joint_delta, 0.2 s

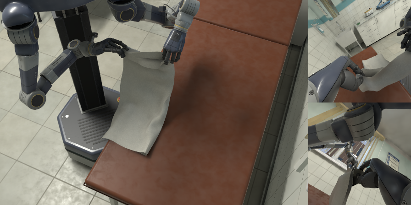R joints 21 24 -135 118 92 68 -94, 190 169 970, 60 72 -34, 22 26 94, 0, tips 21 56 119, 21 73 125, 4 43 124, -12 53 121, -28 103 103. L joints 94 59 -47 114 105 -104 -22, 317 322 1002, -1 -18 -98, -74 66 -11, 3, tips 12 -38 122, 22 -49 125, 5 -63 123, -13 -49 122, -27 -49 109. Torso joints 510. Camera 1214 -85 2073, -53 21 -82, 36 93 0

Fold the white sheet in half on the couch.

R475529470473491561543500t495500500i500497499m500500499r500500500l500500500 L511456462527457504484498t506477489i497520490m500502499r501501499l499499500
